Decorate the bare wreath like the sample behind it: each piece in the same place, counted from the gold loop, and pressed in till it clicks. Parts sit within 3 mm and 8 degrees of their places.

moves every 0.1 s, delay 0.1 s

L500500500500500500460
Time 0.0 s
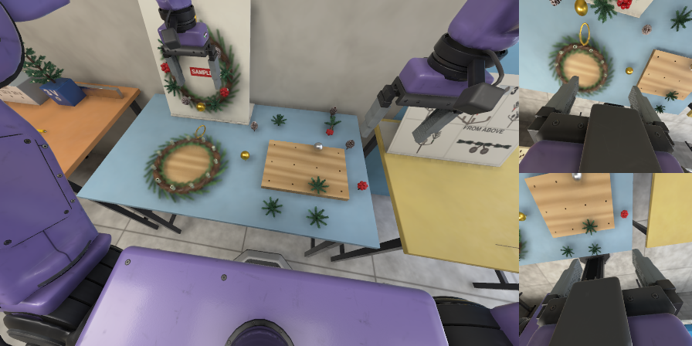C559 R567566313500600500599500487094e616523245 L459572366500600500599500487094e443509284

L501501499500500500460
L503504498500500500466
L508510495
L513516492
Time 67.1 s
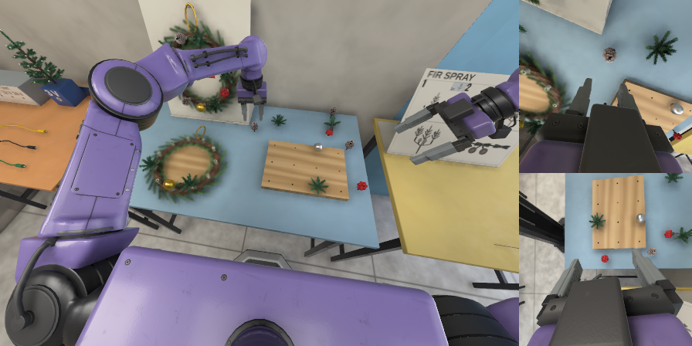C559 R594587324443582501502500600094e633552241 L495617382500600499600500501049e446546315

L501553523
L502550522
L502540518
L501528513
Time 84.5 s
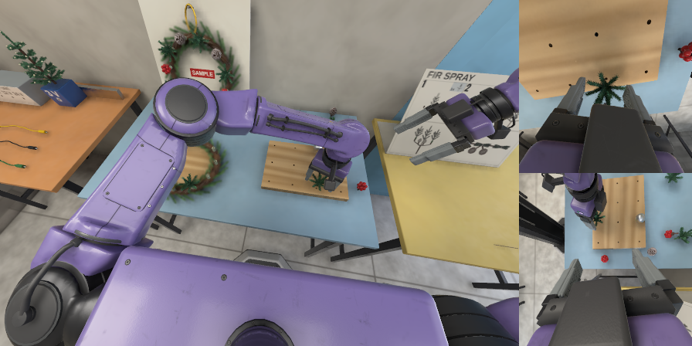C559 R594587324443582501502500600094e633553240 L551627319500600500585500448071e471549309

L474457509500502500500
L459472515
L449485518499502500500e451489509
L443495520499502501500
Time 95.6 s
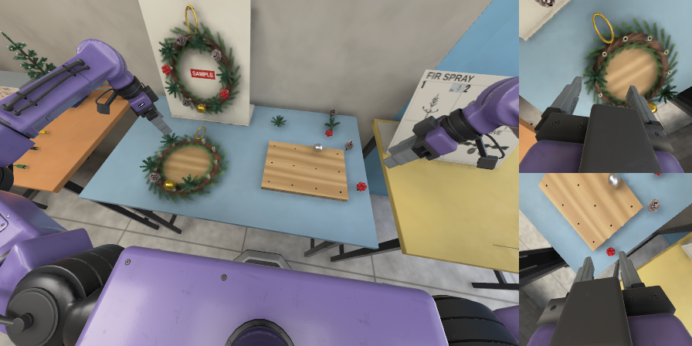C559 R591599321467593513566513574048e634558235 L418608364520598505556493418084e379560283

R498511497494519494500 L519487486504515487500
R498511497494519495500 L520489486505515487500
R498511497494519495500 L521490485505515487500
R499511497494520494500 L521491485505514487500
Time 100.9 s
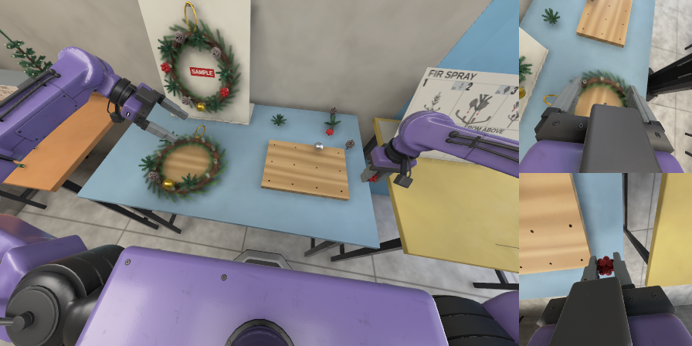C559 R589621319500600500599500487029e628543248 L443593345570571493490499400084e373566272

R447477496499519500500 L500500500
R440489496499519501500e469466525
R438496496500519501500
R438499494500519501500
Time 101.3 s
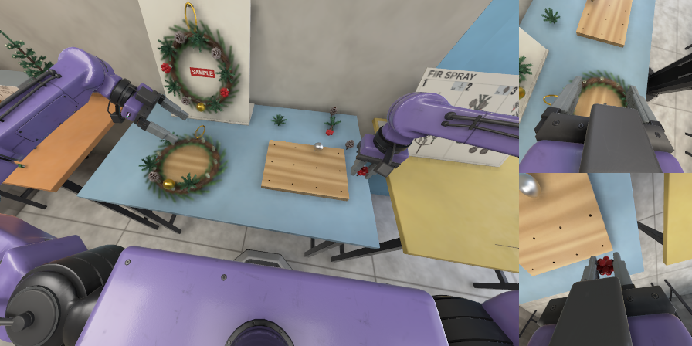C559 R574611317501600500594499466029e620532252 L443593345570571493490499400084e373566272

R438500493500519501500e462474525
R437500493500519501500
R437500493500519501500
R438500493500519501500e454480522
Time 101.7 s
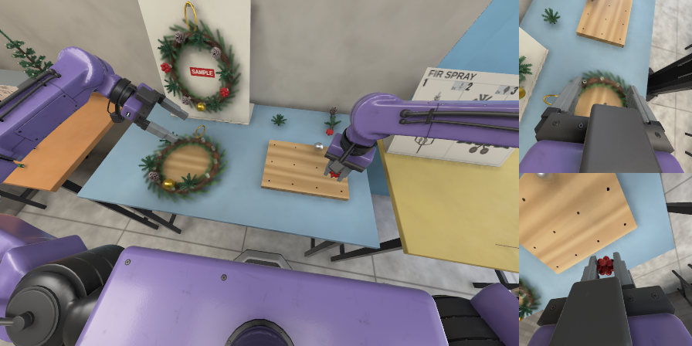C559 R553611315501600500584499446029e607522261 L443593345570571493490499400084e373566272

R439500493500519501500
R439500494500519501500
R438500495500519501500e448488516
R437499496501519501500
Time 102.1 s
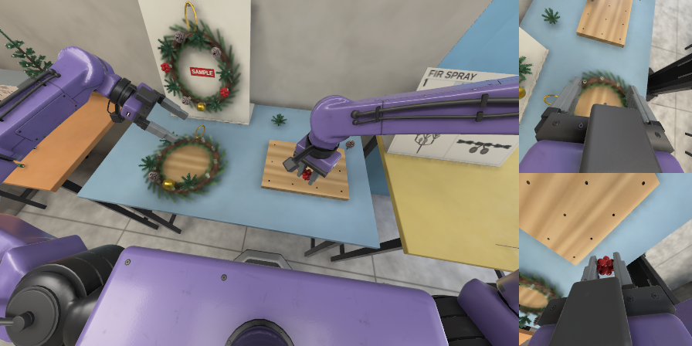C559 R533611313501600499570499429029e590515268 L443593345570571493490499400084e373566272

R437499496501519501500
R444499496500517501500e453496508
R453499496500514502500
R466500497500510502500
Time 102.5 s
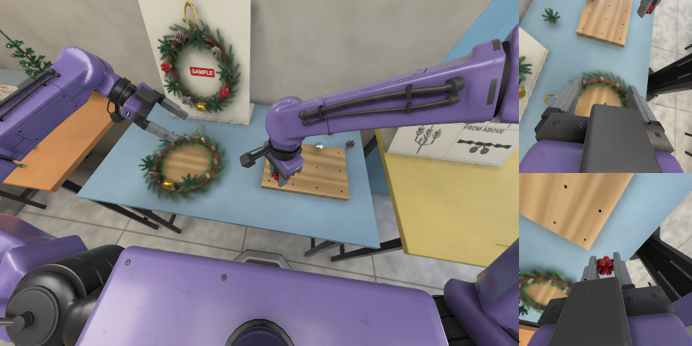C559 R513610312501600500553499415029e572512271 L443593345570571493490499400084e373566272

R478500498500506501500
hold
R495499500
hold
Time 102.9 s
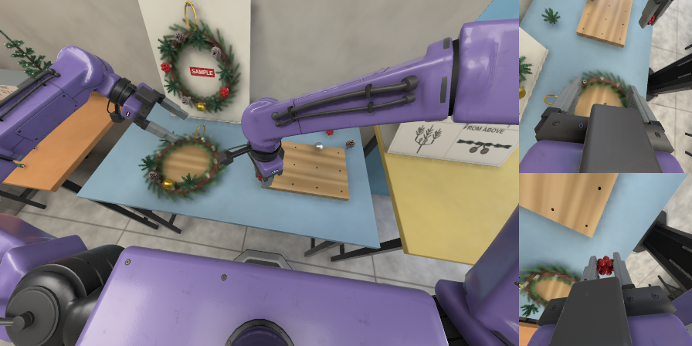C559 R504610311500600499545500411029e564512272 L443593345570571493490499400084e373566272

hold
R500500500
hold
B501500503
B505500513
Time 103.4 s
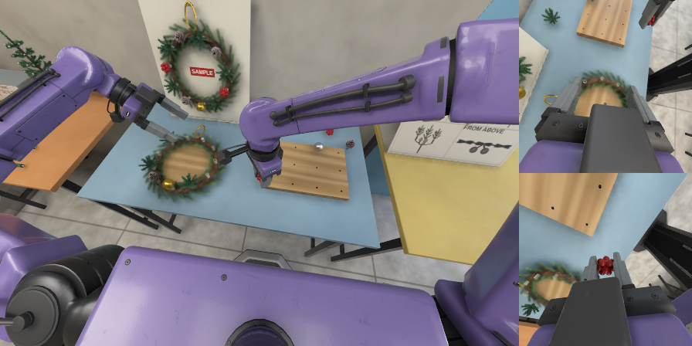C559 R503610311500600500545500411029e564512272 L443593345570571493490499400084e373566272

B510500528
L499501501 B516501543
L498501501 B520501556
R498500501 B523501564
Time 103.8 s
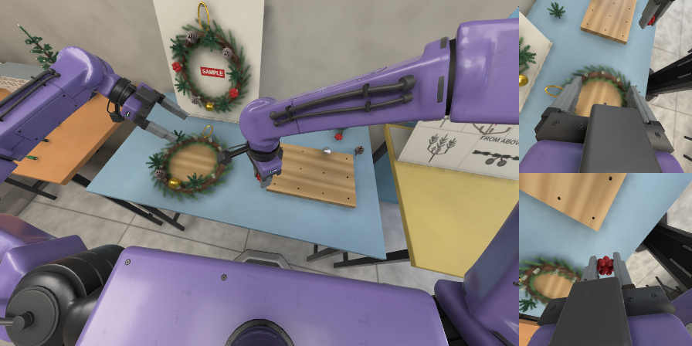C559 R503610311500600500545500411029e563512273 L443593345570571493490499400084e373566272

L498500499 B525502570
L499499499 B527502575
B528502574
B526502570
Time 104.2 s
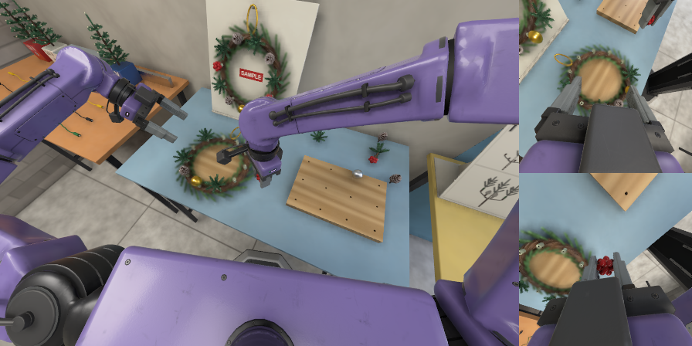C559 R503610311500600500545500411029e563512272 L443593345570571493490499400084e373566272

B524502565
B520501555
B516501543
R501500499 B511501530
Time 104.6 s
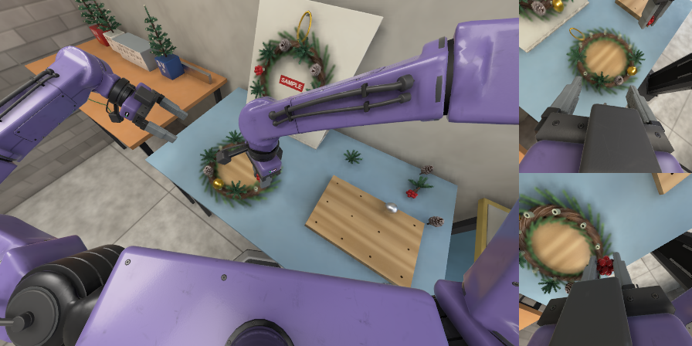C559 R503610311500600499545499411029e564512272 L443593345570571493490499400084e373566271

L502500499 B506500516
R502500499 L503500500
hold
hold
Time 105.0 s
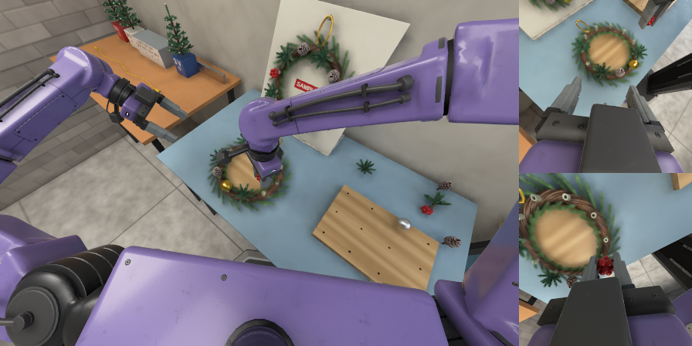C559 R503610311500600499545500411029e564512272 L443593345570571493490499400084e373566272

hold
hold
hold
hold
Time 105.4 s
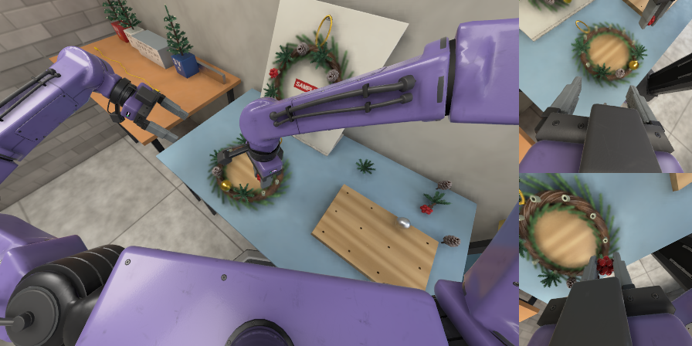C559 R503610311500600499545500411029e564512272 L443593345570571493490499400084e373566272

hold
hold
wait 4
R500504500
R501510500
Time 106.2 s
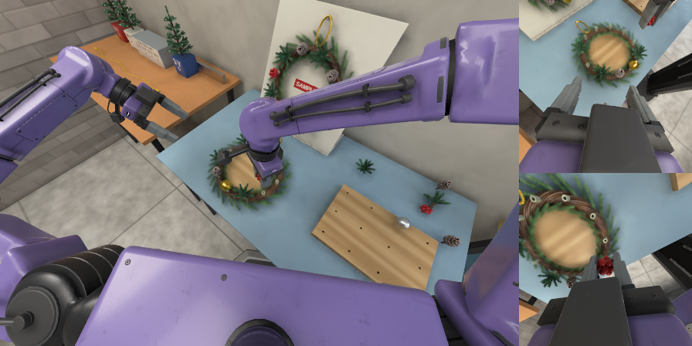C559 R503610311500600500545500411029e564512272 L443593345570571493490499400084e373566272

R501519500
R501527500500501500500
R501534500
R501536500501501500500e488511513
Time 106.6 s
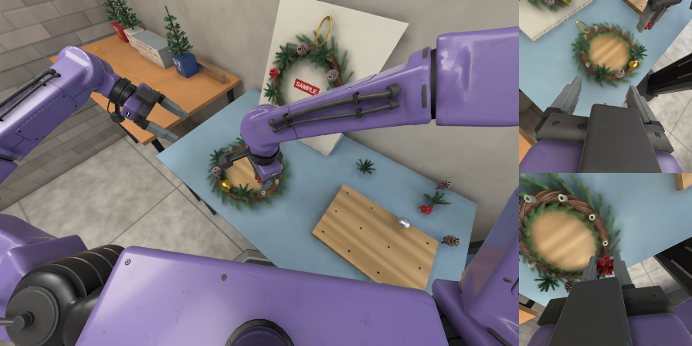C559 R503615311500600499545499411029e562513274 L443593345570571493490499400084e373566272

R501530499
R501521499
R501511499
hold
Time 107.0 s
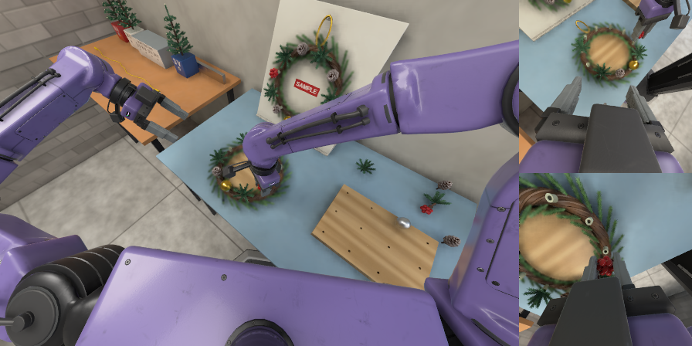C559 R504626311500600500544500410029e558516278 L443593345570571493490499400084e373566272

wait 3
R500500500
R500501500
R501501500
R501502501
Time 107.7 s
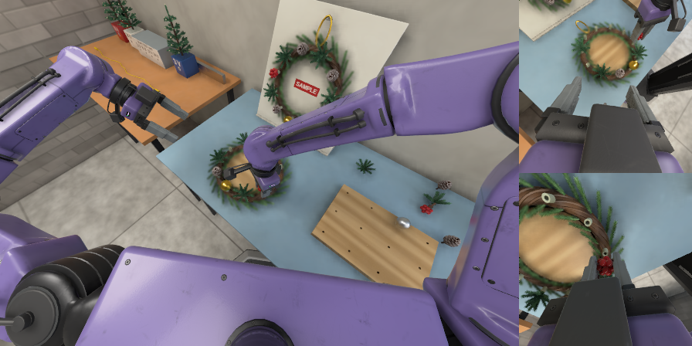C559 R504627311500600500544500410029e558517278 L443593345570571493490499400084e373566272

R501502501
R501503501
R500504500
R500505500
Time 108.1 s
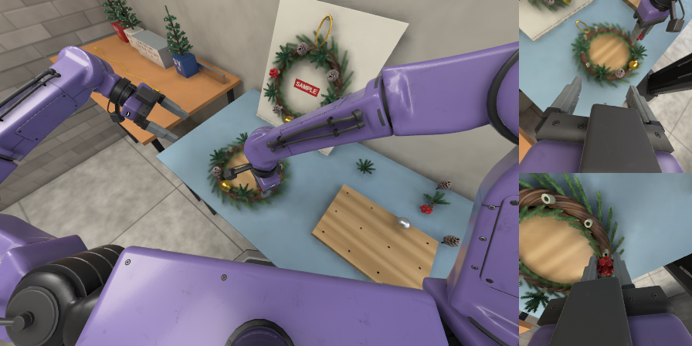C559 R504628311500600500544500410029e558517278 L443593345570571493490499400084e373566272

R500506500
R500506500
R500506500
R500498500
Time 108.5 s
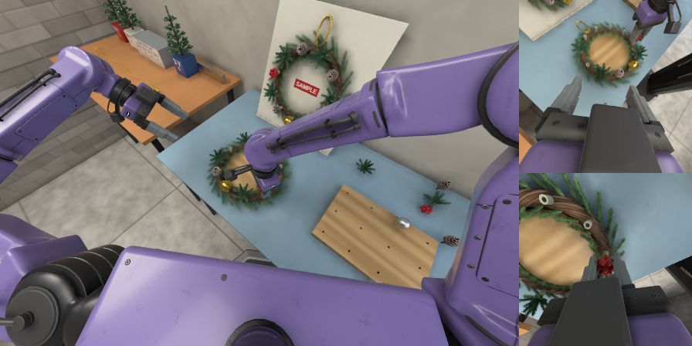C559 R504630311500600500544500410029e557518279 L443593345570571493490499400084e373566272

hold
hold
hold
hold
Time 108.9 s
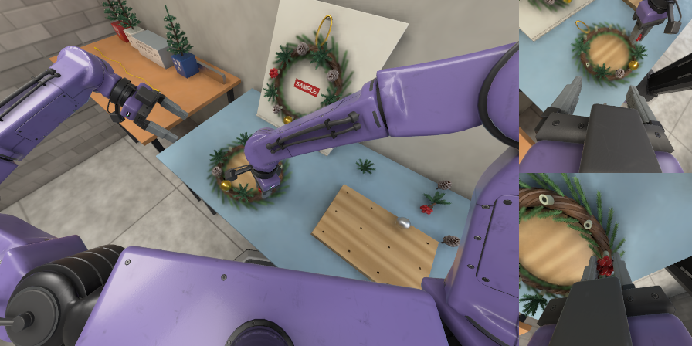C559 R504629311500600500544500410029e557517279 L443593345570571493490499400084e373566272

hold
R500501500
R500503500
R500505500
R500506500
